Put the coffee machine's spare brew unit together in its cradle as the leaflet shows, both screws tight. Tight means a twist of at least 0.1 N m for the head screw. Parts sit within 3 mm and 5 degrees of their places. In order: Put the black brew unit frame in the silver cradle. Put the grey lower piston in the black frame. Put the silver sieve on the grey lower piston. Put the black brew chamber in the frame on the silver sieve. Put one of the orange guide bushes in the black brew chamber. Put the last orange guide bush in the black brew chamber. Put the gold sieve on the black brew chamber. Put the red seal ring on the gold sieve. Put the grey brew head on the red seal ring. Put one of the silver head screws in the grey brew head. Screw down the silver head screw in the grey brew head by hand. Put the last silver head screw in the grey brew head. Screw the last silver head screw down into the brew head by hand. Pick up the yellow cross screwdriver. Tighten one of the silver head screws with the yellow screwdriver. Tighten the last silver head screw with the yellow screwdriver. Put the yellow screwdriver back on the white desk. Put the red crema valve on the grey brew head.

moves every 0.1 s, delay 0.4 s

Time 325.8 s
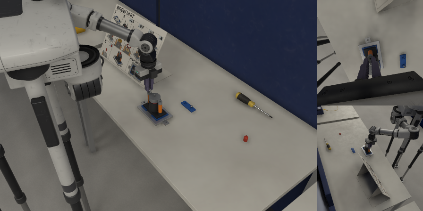C542 R489722524500600500581500559010e403637537

R500503501
hold
hold
R500500501
R500498500
R500496500
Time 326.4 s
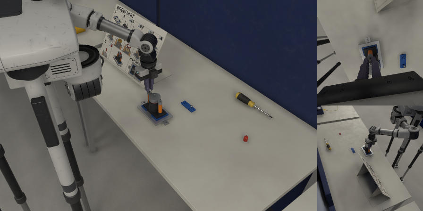C542 R489722524500600500581500558010e404637537

R499496500
R498498502
R498500504
R498500505
R498501504
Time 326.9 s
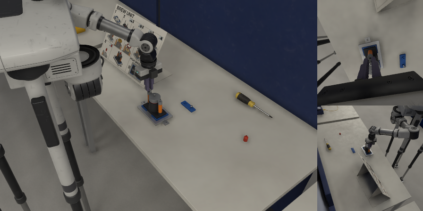C542 R489722524500600500581500559010e404637537

hold
hold
R500500501
hold
hold
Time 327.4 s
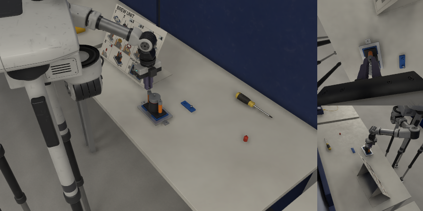C542 R488721525500600500581500559010e402636536

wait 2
R499501500
R499502500
R499503500
R500504500
R500504500
hold
R500501500
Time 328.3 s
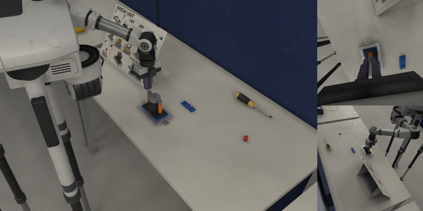C542 R488722526500600500581500559010e402637536

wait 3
R501500499
R501501499
R500502500
R500503500
R500503500
